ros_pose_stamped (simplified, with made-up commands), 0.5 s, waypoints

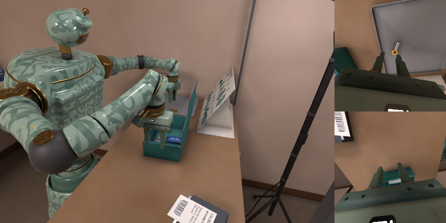R 528 -137 168, 0 1 -100, -100 1 0, 40. L 461 395 87, 0 -1 -100, 37 93 -1, 32. Base. Camera 696 -619 565, -22 85 -47, 97 26 0
right_pose: {position: {x: 0.5279, y: -0.1373, z: 0.1679}, orientation: {x: -0.705, y: 0.709, z: 0.003, w: 0.002}}
right_gripper: {position: 0.0400}
left_pose: {position: {x: 0.4615, y: 0.3952, z: 0.0873}, orientation: {x: 0.188, y: 0.982, z: -0.004, w: 0.002}}
left_gripper: {position: 0.0320}
base: {forward: 0.0000, left: 0.0000, turn_left: 0.000}

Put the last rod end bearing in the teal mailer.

right_pose: {position: {x: 0.5281, y: -0.1375, z: 0.1676}, orientation: {x: -0.705, y: 0.709, z: 0.003, w: 0.002}}
left_pose: {position: {x: 0.4594, y: 0.4167, z: 0.0852}, orientation: {x: 0.208, y: 0.978, z: -0.001, w: 0.000}}
left_gripper: {position: 0.0341}
